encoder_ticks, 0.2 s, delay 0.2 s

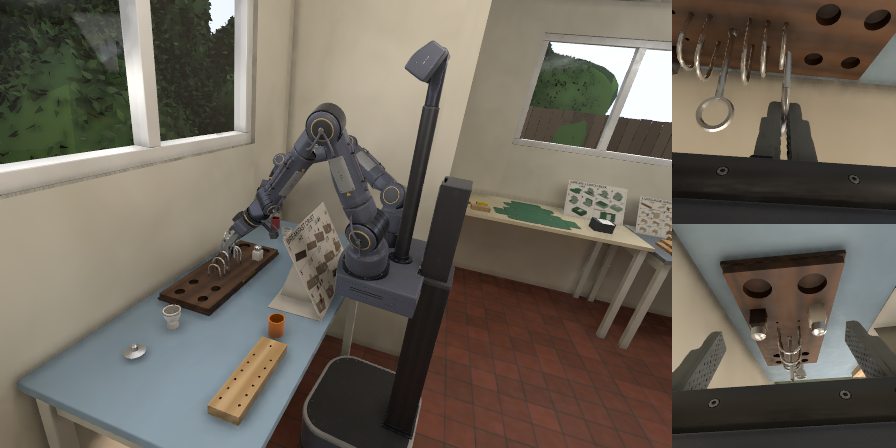R joints 14 59 28 62 -10 65 -88, 608 -93 184, -5 57 -82, -100 -8 0, 107. L joints -5 23 -18 122 48 -8 -61, 505 287 192, 61 5 -79, -8 100 0, 5. Torso joints 597. Base. Camera -175 1153 721, 31 -87 -37, -92 -38 11
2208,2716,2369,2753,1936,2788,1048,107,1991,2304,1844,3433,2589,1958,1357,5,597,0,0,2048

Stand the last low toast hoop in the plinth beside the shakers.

2208,2716,2370,2754,1936,2788,1048,107,1763,2387,1794,3420,2828,1886,1301,0,598,0,0,2048
